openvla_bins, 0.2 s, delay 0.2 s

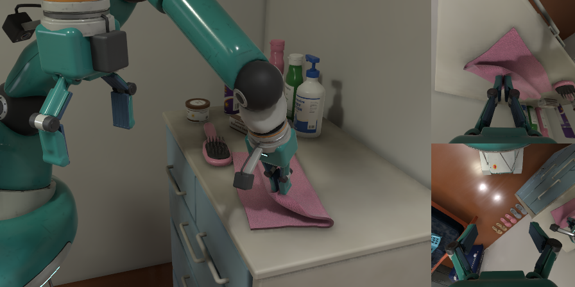R -136 0 485, -1 90 43, 46 -38 81, 96. L 118 73 788, 24 67 70, -80 -27 54, 4. Camera 1304, 1 -90 -43

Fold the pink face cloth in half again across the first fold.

128 128 128 128 128 128 255 127 128 128 128 128 128 0
